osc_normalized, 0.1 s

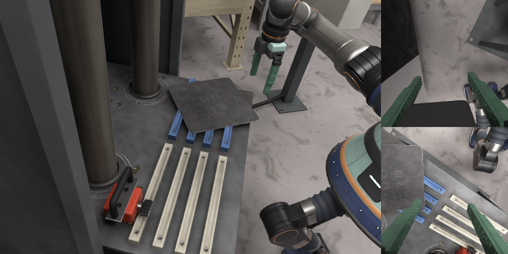R 256 -379 817, 0 0 -100, 0 100 0, 80. L 494 346 788, 0 0 -100, 0 -100 0, 80. Camera 712 272 1334, -27 -67 -69, -96 28 10

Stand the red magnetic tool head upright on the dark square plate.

[0.000, 0.000, 0.000, 0.000, 0.000, 0.000, -1.00, 0.000, 0.000, 0.000, 0.000, -0.001, 0.000, -1.00]
